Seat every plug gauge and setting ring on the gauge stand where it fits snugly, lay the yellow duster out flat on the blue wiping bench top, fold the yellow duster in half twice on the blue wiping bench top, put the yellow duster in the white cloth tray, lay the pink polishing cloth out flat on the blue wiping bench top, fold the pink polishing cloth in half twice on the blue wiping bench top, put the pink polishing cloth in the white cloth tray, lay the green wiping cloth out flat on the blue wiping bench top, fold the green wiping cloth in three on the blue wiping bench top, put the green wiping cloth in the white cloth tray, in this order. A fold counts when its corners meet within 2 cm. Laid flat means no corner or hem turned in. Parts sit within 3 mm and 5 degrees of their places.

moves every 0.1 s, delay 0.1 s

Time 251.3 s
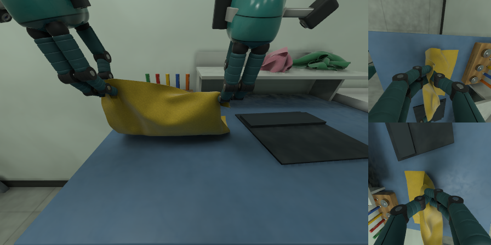C532 R525519310502596528491528404000t500495644i512498644m488505647e598457286 L469516309513596524500476597000t500505645i512495646m488497647e392446271 E500531

R501517479501499502500 L500520479500500502500e501505503
R502518479 L502520478500500502500
R501519480501500501500 L502520479500499502500
R501519481501499502500 L501520479
R500519480e502511499 L500521479500500501500
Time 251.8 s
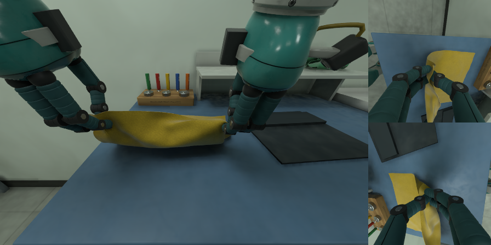C532 R526530298499595530491530405000t500495644i512498644m488505647e600465285 L469527297509596525500475597000t500505645i512495646m488497647e392451273 E500531

R501519479500500501500 L499521478501500502500
R501517481501500501500 L499520479
R501517482 L500519481
R500511488500499501500 L500512488500499501500
R500506494 L500507493e504503504
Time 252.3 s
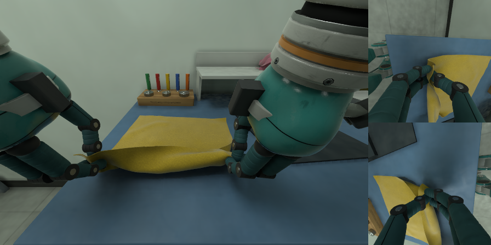C532 R526538289497595531491531405000t500495644i512498644m488505647e600470285 L468537287508596526501474597000t500505645i512495646m488497647e393458275 E500531

R500504496500500501500 L503506495499501500500e510490507
R499504496 L507506494e525464513
R500504496 L502505495e539440513
R501505495e498501500 L497504496500499501500e549431508
R501509492 L496508494e558442507
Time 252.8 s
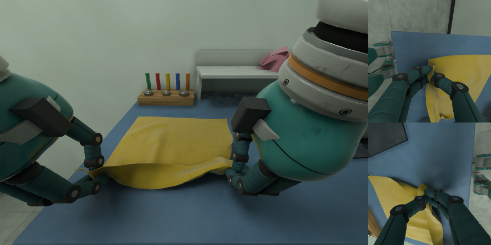C532 R523543280496595531490530405000t500495644i512498644m488505647e596475279 L466542278508596525502475597000t500505645i512495646m488497647e405439276 E500531

R499507492500500501500 L497507494499499502500e557456504
R500507493 L498507495e545473503
R499502497 L499502497e527484500
R500502498500500500500
L499500500
